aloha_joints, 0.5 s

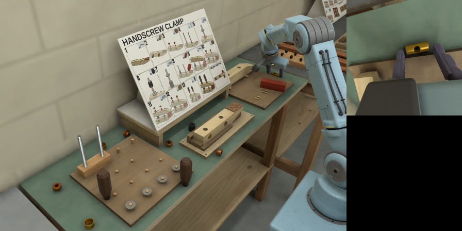R joints 23 35 -18 85 -23 57 42, 524 -390 24, 1 -36 -93, -100 -1 0, 50. Torso joints 300. Base. Camera 10 867 665, 54 -62 -57, -75 -66 0
[0.406, 0.617, -0.320, 1.475, -0.402, 0.988, 0.728, 0.69, 0.300, 0.000, 0.000, 0.000]

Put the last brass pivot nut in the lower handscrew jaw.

[0.384, 0.616, -0.340, 1.515, -0.414, 0.925, 0.775, 0.15, 0.300, 0.000, 0.000, 0.000]
